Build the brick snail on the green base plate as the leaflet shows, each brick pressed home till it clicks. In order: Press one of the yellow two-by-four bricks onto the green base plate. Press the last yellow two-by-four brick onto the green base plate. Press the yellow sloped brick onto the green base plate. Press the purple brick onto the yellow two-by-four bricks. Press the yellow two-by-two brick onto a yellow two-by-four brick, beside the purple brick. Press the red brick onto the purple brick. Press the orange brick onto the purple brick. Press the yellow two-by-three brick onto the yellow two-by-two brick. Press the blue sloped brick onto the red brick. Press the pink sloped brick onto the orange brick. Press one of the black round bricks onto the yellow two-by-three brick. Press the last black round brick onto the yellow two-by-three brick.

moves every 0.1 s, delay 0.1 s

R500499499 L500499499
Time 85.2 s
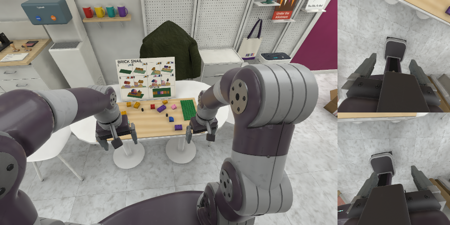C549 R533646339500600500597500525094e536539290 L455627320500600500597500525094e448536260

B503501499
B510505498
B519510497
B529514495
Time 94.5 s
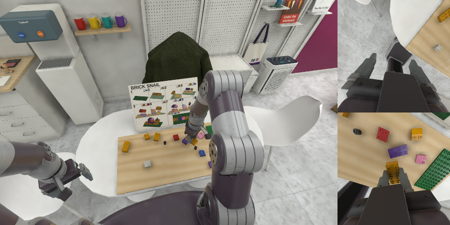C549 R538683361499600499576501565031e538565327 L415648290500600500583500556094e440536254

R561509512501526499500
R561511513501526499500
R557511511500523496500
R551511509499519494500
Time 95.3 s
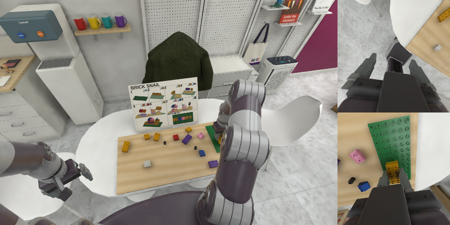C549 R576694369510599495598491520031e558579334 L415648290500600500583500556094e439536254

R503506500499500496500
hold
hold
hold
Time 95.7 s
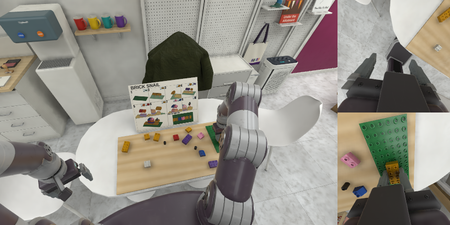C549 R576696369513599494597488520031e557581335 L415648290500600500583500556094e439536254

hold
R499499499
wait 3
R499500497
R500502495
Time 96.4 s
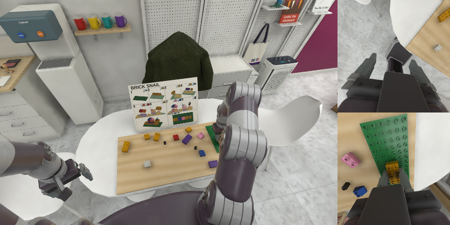C549 R576696369513599494597488520031e557581335 L415648290500600500583500556094e439536254

R502502497
R504500498
R504499496
R503500494501500501500
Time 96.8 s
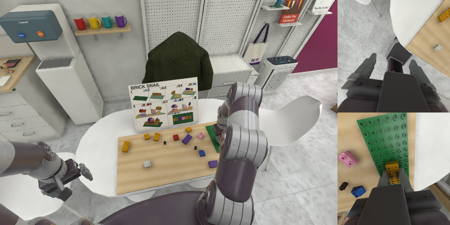C549 R577697367513599494597488520031e558581335 L415648290500600500583500556094e439536254

R501501494503500507500
R500502495506500513500
R501507498505500510500
R502511500
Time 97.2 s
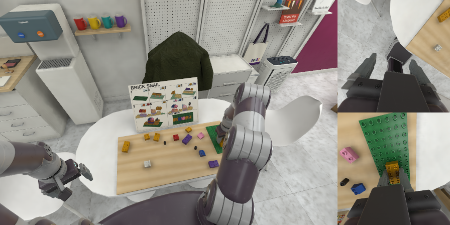C549 R578698366501600500598499520031e564581333 L415648290500600500583500556094e439536255

R501512500500500501500
hold
hold
hold
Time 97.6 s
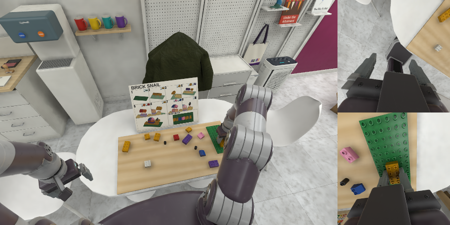C548 R579698367500600500598500520031e565582334 L415649290500600500583500556094e440536255

R499504500
R498500500500500500517
hold
R499499499
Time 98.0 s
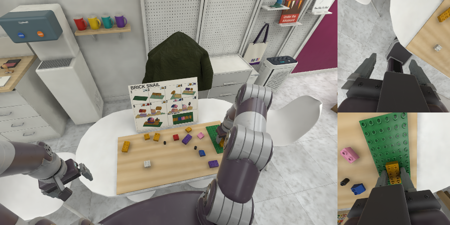C549 R577698366500600500598500519048e563581332 L415648290500600500583500556094e439536254

hold
R499497499
R500492499
R500482499
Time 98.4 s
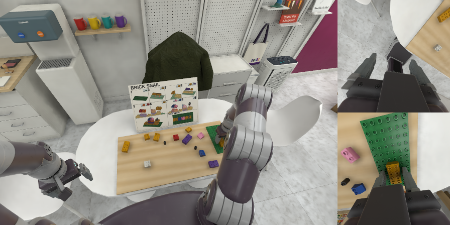C549 R577697366500600500598500520048e563580332 L415648290500600500583500556094e439536254

R500466498
R495455498
R473463497
R449477498499501500500
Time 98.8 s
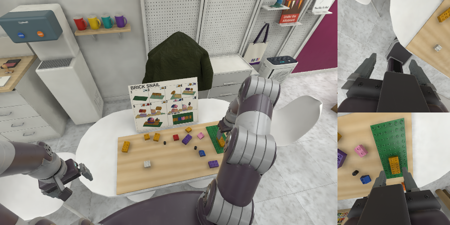C549 R572682366500600501598500519048e558568327 L415648290500600500583500556094e439536255

R438488498499503500500
R435493496500504501500
R436497495500504501500
R436499495500504501500
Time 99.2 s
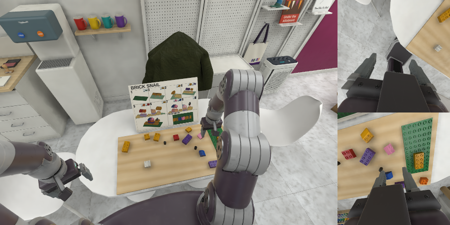C549 R546678365501600501599499514048e542563325 L415648290500600500583500556094e440536254

R437501493499504501500
R437501493500503501500
R435501495500503501500
R436500496500504502500
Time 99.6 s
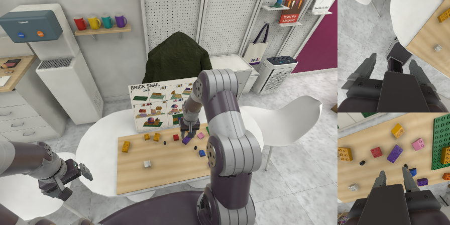C549 R519679363501600500600499509048e526564325 L415648290500600500583500556094e440536254

R438501495500504502500
R439502494500504501500
R439503495500504501500
R438504496500504502500
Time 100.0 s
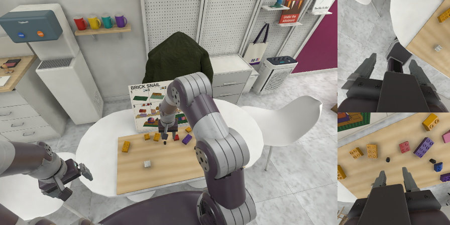C549 R492680361501600500600499503048e511567323 L415648290500600500583500556094e440536254

R437505496500504502500
R437507496500504501500
R437509496500504501500
R437511497500504501500
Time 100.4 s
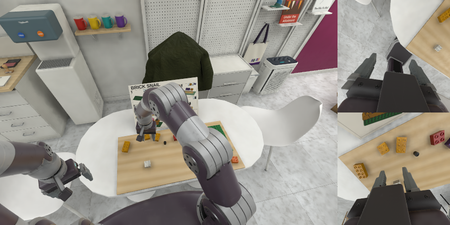C549 R465683360501600500600499496048e495576322 L415648290500600500583500556094e440536254

R441512496500503501500
R447514494501502502500
R458516495501502502500
R468517496
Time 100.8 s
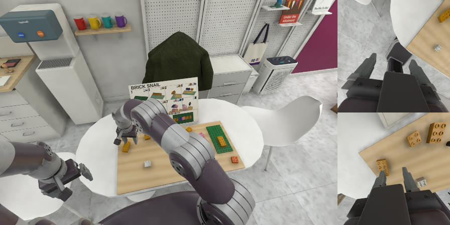C549 R443689358501600500600499492048e483590320 L415648290500600500583500556094e440536254

R480515498
R490512500
R496506500
hold
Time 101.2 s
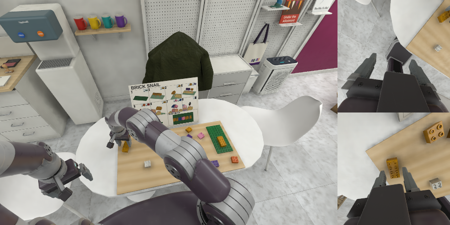C549 R437694358500600500600500492048e480598320 L415648290500600500583500556094e440536254

hold
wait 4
R502499500
hold
hold
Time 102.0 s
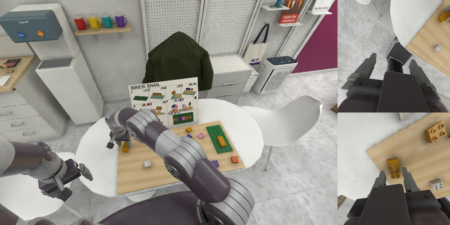C549 R437694358500600500600500492048e480598320 L415648290500600500583500556094e440536254

hold
R501506500
R501513501
R501513501
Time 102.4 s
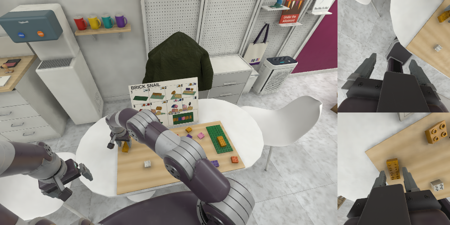C549 R437697359500600500600500492048e480600321 L415648290500600500583500556094e440536254

R501510500500500500474
hold
hold
hold
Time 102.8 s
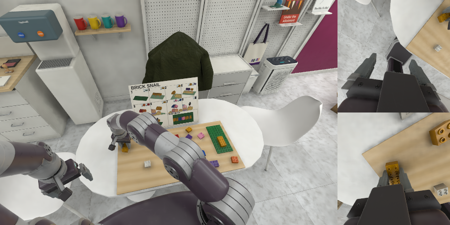C549 R437700359500600500600500492031e480603321 L415648290500600500583500556094e440536254

R502498500
R504490500
R510481500
R525473503500499500500
R541470506500498500500
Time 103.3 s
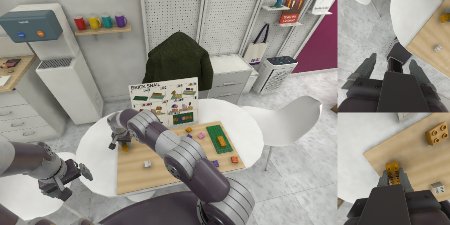C549 R441695359500600501600500492031e483594321 L415648290500600500583500556094e440536254

R554473509499497500500
R562478511499497499500
R565484512500497499500
R565489512500496499500e534475511 Le500501500
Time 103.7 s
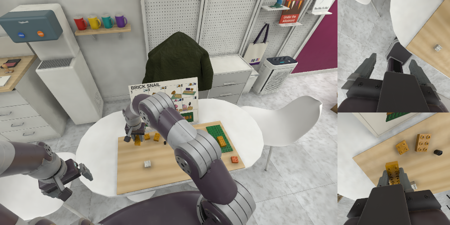C549 R464685363499600500600501496031e497578324 L415648290500600500583500556094e440536254

R565490511500496499500
R565490510500496499500
R566492510500496498500
R568494510500496498500
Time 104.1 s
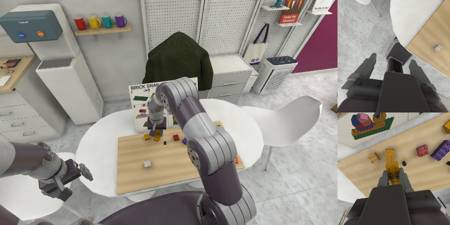C549 R491681368499600500600501503031e513570327 L415649290500600500583500556094e440537254

R567497511500496499500
R566499512500496499500
R565498513500496499500
R565496513500496499500
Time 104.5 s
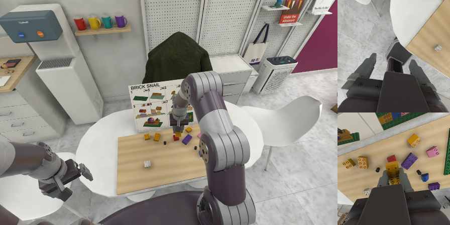C549 R519680373499600500600501509031e529568331 L415649290500600500583500556094e440537254

R565498511500496499500
R567502509500496499500
R567505509501496499500
R564508510501496498500
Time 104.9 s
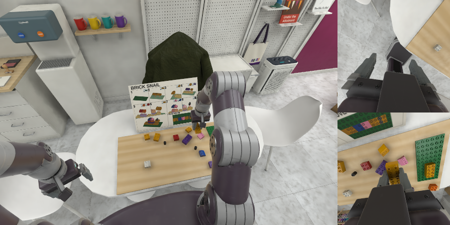C549 R547680378498600500599502515031e546571333 L415649290500600500583500556094e440537254

R560513509499497496500
R552519508498498494500
R535524506498498492500
R519526505498499491500
